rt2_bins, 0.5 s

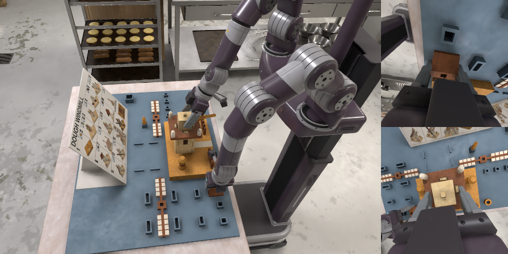R 449 1 1113, 42 0 -91, 0 -100 0, 68. L 356 209 935, -1 -26 -97, 100 1 -1, 58. Base. Camera 572 759 1914, -12 -66 -74, -99 13 5

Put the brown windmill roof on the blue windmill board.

0 129 127 126 128 128 128 70 128 128 127 128 128 128 123 128 128 128
